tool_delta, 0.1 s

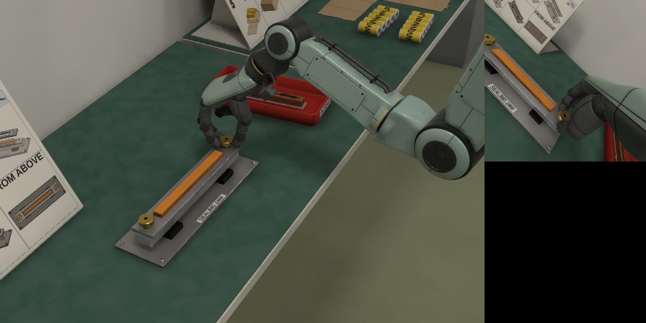R -61 816 1140, 0 100 0, -95 0 31, 19, tips 18 36 149, 31 74 150, 8 75 150, -13 50 71. Camera 1737, -2 61 79, 100 4 0

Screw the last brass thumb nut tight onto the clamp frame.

R501500500501500515485t504514496i499495498m500493497r500501498
